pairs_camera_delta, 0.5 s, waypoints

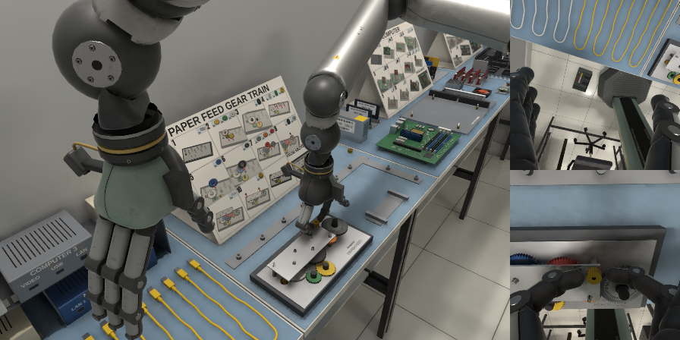R 138 125 838, 5 83 55, 63 -46 63, 21, tips 0 -20 129, 23 101 131, 0 18 131, -23 100 131. L -99 103 410, 5 83 55, 49 -50 71, 126, tips 0 76 145, 23 -74 147, 0 -74 147, -23 -74 147. Base. Camera 1426, -5 -83 -55

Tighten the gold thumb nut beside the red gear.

R: position x=-2 y=+0 z=+0 rotation rx=-3.0 ry=-44.3 rz=-29.0 grip=+1 thumb thumb_x=+0 thumb_y=+0 thumb_z=+0 index index_x=+0 index_y=+1 index_z=-1 middle middle_x=+0 middle_y=+0 middle_z=+0 ring ring_x=+0 ring_y=+2 ring_z=-2 | L: position x=+0 y=+0 z=+0 | base forward=+0 left=+0 turn_left=+0.0
